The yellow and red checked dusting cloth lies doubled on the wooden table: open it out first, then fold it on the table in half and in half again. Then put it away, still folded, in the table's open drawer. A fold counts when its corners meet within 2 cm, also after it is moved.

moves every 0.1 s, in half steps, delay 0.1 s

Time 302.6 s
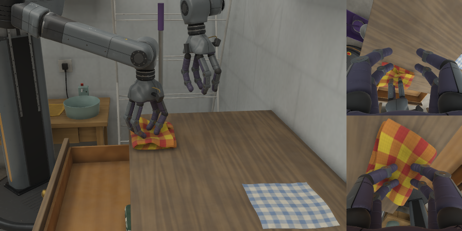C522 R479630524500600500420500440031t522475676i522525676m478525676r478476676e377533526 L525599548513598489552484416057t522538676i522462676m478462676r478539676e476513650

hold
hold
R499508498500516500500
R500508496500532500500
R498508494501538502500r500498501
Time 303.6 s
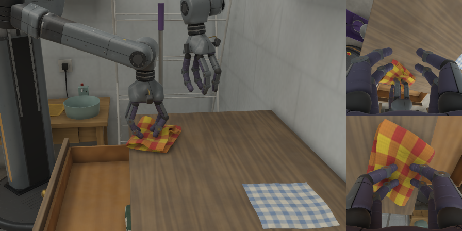C522 R479630523501600500402501481029t522475676i522523675m478525676r478476676e377533526 L526599548513599489552484416057t522538676i522462676m478462676r478539676e476513650

R497508492499540503500t500501500i500504501
R497508492500540500500i500505502
R497508492500540500500
R497508492500540500500i500505502
R497508492500540500500
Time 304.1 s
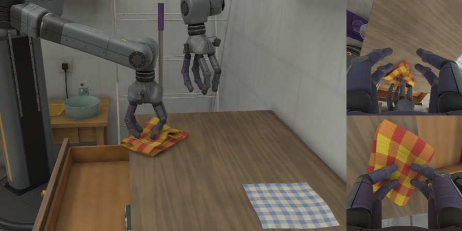C522 R479630521500600500401500517030t522475675i522524676m478525676r478476676e377534526 L526599547513599489552484416057t522538676i522462676m478462676r478539676e476513650

R497508492501540502500t500501501i500505501r500497501
R497508492499540503500
R497508492498540501500
R497508492500540500500r500496501
R496508493501540502500
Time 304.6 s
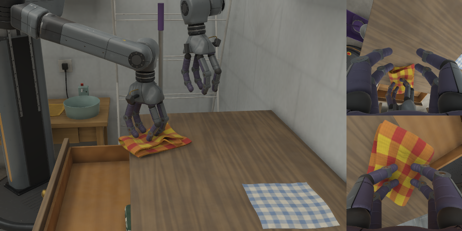C522 R479630519500600500414500552031t522476676i522525676m478525676r478476676e377534526 L526599548513599489552484416057t522538676i522462676m478462676r478539676e476513650

R496508493501540502500
R498508494500540500500t501500500
R498508494500540500500
R498508494500538500500
R497508495500524500500
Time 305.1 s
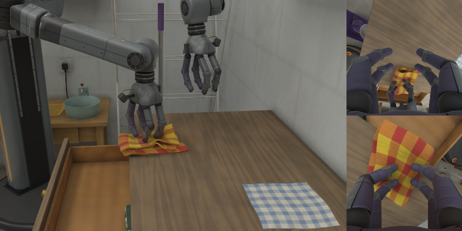C522 R478630518500600500439500579031t522476676i522526676m478525676r478475676e377534526 L526599548513599489552484416057t522538676i522462676m478462676r478539676e476513650

Ri500503500
R499508498501502502500t500499499
hold
Ri500502501
R497504499t500494500i500507501m500504500r500492501
